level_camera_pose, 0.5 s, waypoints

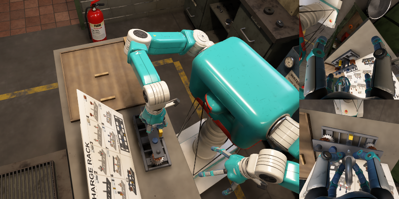R 41 843 416, 0 100 0, -34 0 -94, 26, tips 0 -22 121, 21 0 121, 0 18 120, -19 0 120. L 263 817 235, -34 92 20, 20 28 -94, 126, tips 0 73 123, 73 0 123, 0 -73 123, -73 0 123. Camera 1005, 3 85 53, 100 -3 0
R510711354500600500466500406026t500500500i500500500m500500500r500500500 L566704309466592520520528406126t500500500i500500500m500500500r500500500

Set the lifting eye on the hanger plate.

R510713354500600500469500405011t500513494i480496489m503487493r515496492
